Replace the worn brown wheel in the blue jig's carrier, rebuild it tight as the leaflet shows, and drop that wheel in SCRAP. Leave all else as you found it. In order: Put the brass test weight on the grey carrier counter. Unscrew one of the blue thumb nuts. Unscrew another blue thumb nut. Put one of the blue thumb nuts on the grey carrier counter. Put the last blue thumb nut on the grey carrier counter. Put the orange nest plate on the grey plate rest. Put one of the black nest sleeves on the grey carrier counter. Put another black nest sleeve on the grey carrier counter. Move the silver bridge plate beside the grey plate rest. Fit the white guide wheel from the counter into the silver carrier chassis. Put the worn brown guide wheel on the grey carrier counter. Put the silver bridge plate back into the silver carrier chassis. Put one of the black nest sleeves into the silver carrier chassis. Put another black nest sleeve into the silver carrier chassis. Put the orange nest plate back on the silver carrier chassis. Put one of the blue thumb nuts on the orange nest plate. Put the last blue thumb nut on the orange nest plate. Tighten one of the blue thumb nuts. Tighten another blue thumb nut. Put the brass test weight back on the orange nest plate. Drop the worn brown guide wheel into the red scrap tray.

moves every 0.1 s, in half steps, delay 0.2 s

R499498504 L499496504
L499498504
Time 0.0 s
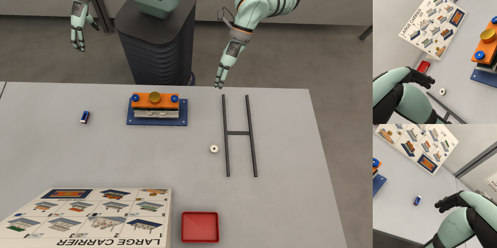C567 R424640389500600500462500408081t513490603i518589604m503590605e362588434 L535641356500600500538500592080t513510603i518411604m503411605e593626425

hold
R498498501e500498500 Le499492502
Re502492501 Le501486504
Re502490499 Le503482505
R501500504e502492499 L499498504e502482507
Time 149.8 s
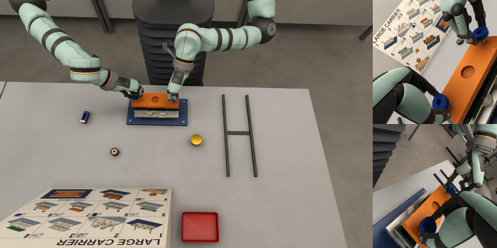C567 R461664347500600500600500507013t513521604i513557605m505537555e389612396 L496664347500600500533500594013t513479604i513445606m506462553e571636398

R501506502 L501506502
hold
hold
R499498502499546502500 L501498502500546500500
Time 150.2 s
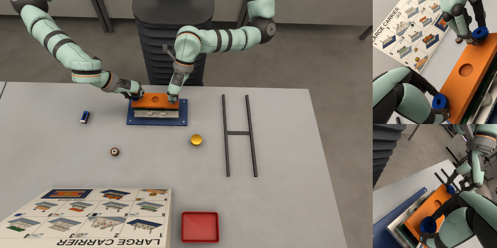C567 R461666347500600500600500507013t513521604i513557605m505537555e390613396 L496666347500600500533500595013t513479604i513444606m506462553e571636399

R499500502499594502500m500500501e462508542 L501500504500592500500
R501498504498608499500t501505499i500494499 L503498505500608500500
R501496504497600497500t502506499i500493499m500500499 L503498503500602500500
R501496502497562497500t503508499i501492499 L502496501501562502500
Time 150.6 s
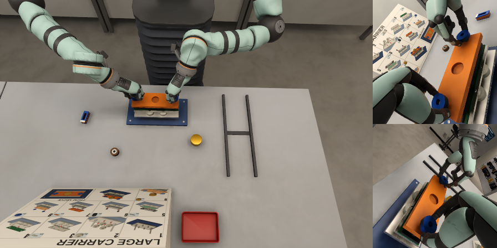C567 R461666347498600500596502472013t512522604i513557605m505537556e386613401 L496666347501600500563500578013t513478604i513444606m506462553e578630395

R503496503499522498500t503509498i501491498m500500498
Rt503510498i501491498m500501498 L502496501499504502500
Rt503511497i501491497
hold
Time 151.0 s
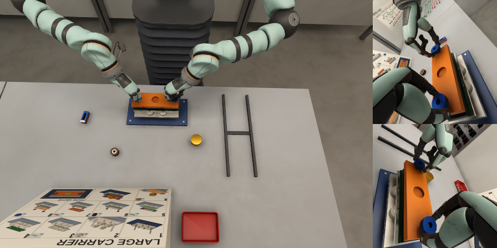C567 R461666347500600500572500431013t512521604i513556605m505537555e384617405 L496666347500600500592500540013t513478604i513444606m506462553e582622390

hold
hold
L503498505
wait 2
Rt503508499i501493499 Lt500492498i501510497
Rt501503500i500498500 Lt500497499i500503499
Rt500499500i500501500 Lt500501500i500499500
Rt500499500i500501500 L503498503
Rt500498500i500502500 Lt500502500i500499500
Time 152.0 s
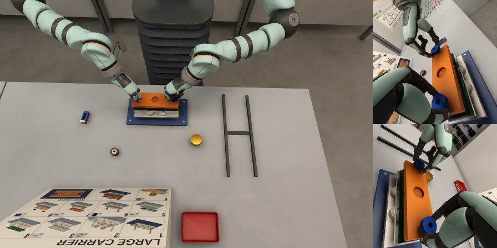C567 R461666347500600500572500431014t511521604i513557605m505538553e384617405 L496666347500600499592501539013t513479604i512443606m506462553e583622390

Rt501498500i500502500 Lt500503500i500498500
Rt501494500i500506500m500500501 Lt500506500i501494499m500500501
Rt501493500i500507500m500499504 Lt500508500i501491499m500501504
Rm500500505 Lt500506500i501493499m500502506
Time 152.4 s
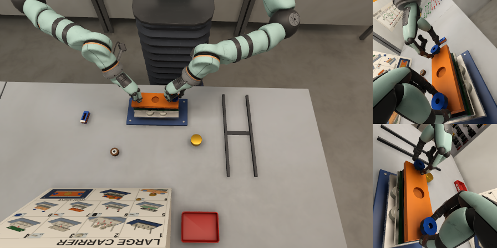C567 R461666347500600500572500431018t511518604i512559605m505538553e384617405 L496666347500600499592501539017t513481604i512440606m506462553e583622390

Rt501497500m500500505 Li500497500m500501506
Rm500500505 Lm500500505
Ri500501500m500499504 Lm500500504
Li500501500
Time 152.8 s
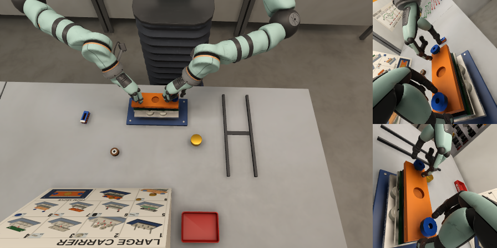C567 R461666347500600500572500431026t512512604i512565605m505537558e384617405 L496666347500600499592501539026t513487604i513433605m506464559e583622390

R499498504495492495500 L503500503497500512500
R497500503490484489500m500500501 L507502504492500523500
R497502505491480485500 L509504506488500528500
R498502508492478483500 L511506507486500529500
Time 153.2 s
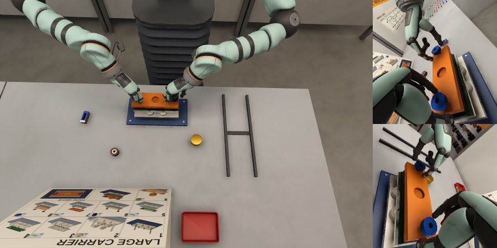C567 R461666347503600498575496434027t513512604i512566605m505536562e383617406 L496667347494600498592507539026t513488604i513434605m506464562e584623392

R497502505490478483500 L509504504486500529500
R495502503488478482500 L509504504489500526500
R495502503490478485500 L510502515494500515500
R495504505490478485500 L510500525
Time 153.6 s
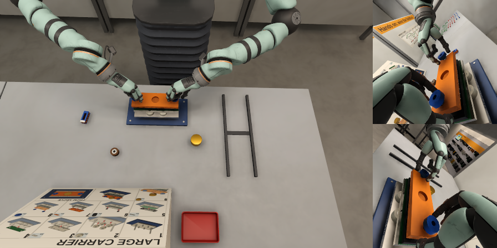C567 R460667348516598492584482448027t513512604i512566605m505536562e380616410 L498668348472595488588530537026t513488604i513434605m506464562e590629401

R495502505490480485500 L514500526t499500500
R495500503491484487500 L521498524i500504500
R490500497496490493500 L527498515i500507500
R482498491499496498500 L530498504i499509500
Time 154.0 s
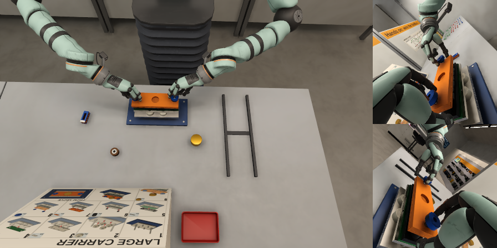C567 R459668348529595488588468464027t513512604i512566605m505536562e379617413 L500668352468594486586534537029t513488604i513428605m506464562e593631407

R477498492 L531498492i498509500
R476498498i501496500 L528498480i497509499
R476498506i501493500 L516500469i496507499
R477498517i502491500 L501500471i499500500
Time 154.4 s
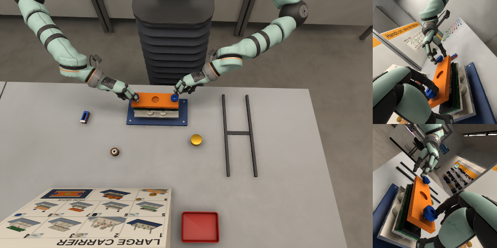C567 R455668347532594487588466467030t513512604i512572605m505536562e379619415 L505668353468594486587535536025t512488604i515436606m506464562e597629409

R484498529i502490500 L489496480i500497500
R495498536i503490500 L480494489i500496500
R509498537 L478496498i500496500
R524500535i503496500 L478496506i500495500
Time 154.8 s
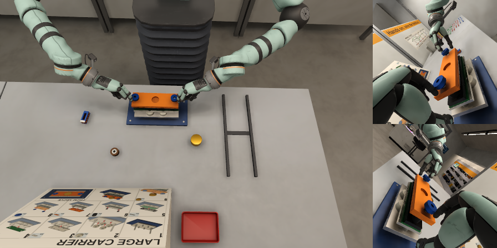C567 R451668348532594487587466465027t513512604i511567605m505536562e376618418 L505669346468594487586534537025t512488604i512437605m506464562e596627406

R528498518i501500500 L480496513i501495501
R528498503i500504500 L482496520
R525498492i499508501 L489496526i503501500
R521498485i498510501 L497498528i503504500
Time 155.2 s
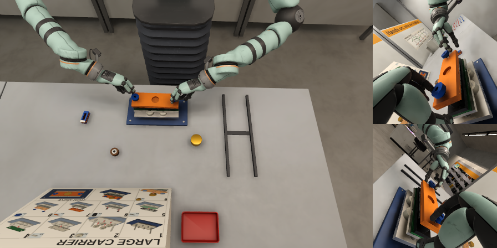C567 R455668354532594487588466466022t513512604i514557604m505536562e375618420 L500668347468594487586534537028t512488604i511430605m506464562e593629404

R514498477i498511501 L510500523i502505500
R506496470i498511501 L520498520i501506500
R494496469i497506500 L524500511i500506500
R485498477i497501500 L527500501i499507500e517496513
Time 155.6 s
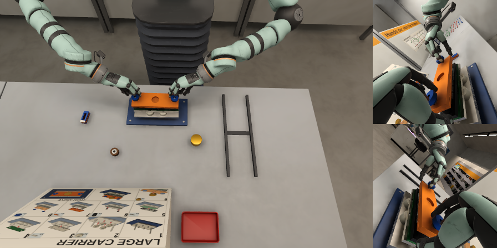C567 R458669351532594488588466467027t513512604i515568606m505536562e378619416 L500668353468594486586534537028t512488604i514430605m506464562e594630406

R480496491 L527498493i499506500
R477496500i499497500 L525498482
R480498507 L518500472i496504499
R480500513i501493500 L506500470i496500499
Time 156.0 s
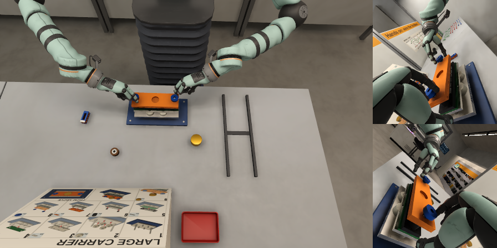C567 R455668347532594488588466467030t513512604i511573605m505536562e379619415 L505668353468594487587535536025t512488604i517436606m506464562e597629409

R485498525i502491500 L492498477i497497500
R495498534i503489499 L481494487i499496500
R508498539i503489499 L476494498
R522500541i503490499 L478494506i500497500
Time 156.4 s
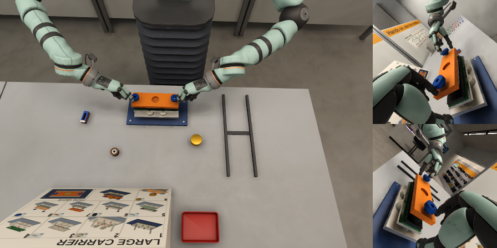C567 R451668348532594487587466465030t513512604i510572605m505536562e376618418 L505669346468594487586534537024t512488604i512437605m506464562e596628406

R535502532i503495500 L483494516i500498500
R537496510i501501501 L490496522i501499500
R531496492i500504501 L494498523
R521498483i499506501 L500498523i502505500
